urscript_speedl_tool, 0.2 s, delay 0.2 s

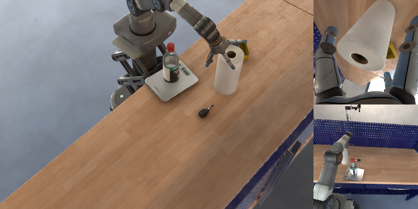R 243 1178 1021, 47 87 13, -27 1 96, 126, tips 0 -72 123, 93 0 111, 0 73 123, -96 0 108. Camera 1411, -4 84 55, 100 5 0

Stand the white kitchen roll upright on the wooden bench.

speedl(in_tool([-0.015, 0.071, -0.137, 0.00, 0.00, 0.00]), a=5)
rq_move(0)
set_thumb([0.000, 0.000, 0.000])
set_index([0.000, 0.000, 0.000])
set_middle([0.000, 0.000, 0.000])
set_ring([0.000, 0.000, 0.000])
